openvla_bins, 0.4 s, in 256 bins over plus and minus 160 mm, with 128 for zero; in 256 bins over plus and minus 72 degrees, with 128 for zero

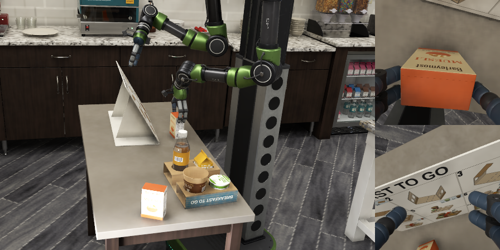R -252 -284 1974, -33 92 22, -1 -24 97, 68, tips 0 -43 146, 12 42 146, -12 42 146. L -44 -41 1956, -7 92 38, -38 -38 85, 70, tips 0 43 145, 12 -44 147, -12 -44 146. Base. Camera 811, 6 -92 -38

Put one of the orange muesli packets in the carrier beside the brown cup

128 128 128 128 128 128 139 128 128 128 128 128 128 128 128 128 128 128 128 128 128 128 101 128 111 125 128 141 127 128 141 127 128 128 128
